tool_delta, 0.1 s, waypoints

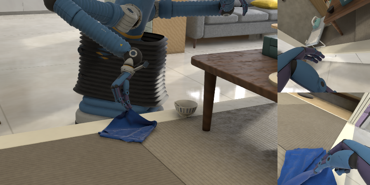R -37 645 1719, 26 91 -33, -83 4 -55, 0, tips 16 29 144, 16 43 143, 6 36 75, -9 34 61. L 551 322 2448, 0 100 0, -94 0 33, 116, tips 15 27 139, 23 -111 142, 6 -111 142, -10 -112 137. Camera 749, 1 32 95, 100 -2 0

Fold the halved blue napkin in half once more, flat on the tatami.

R462494500499531503500t500506500i501492496m500500497r500499500 L501500500500500500500
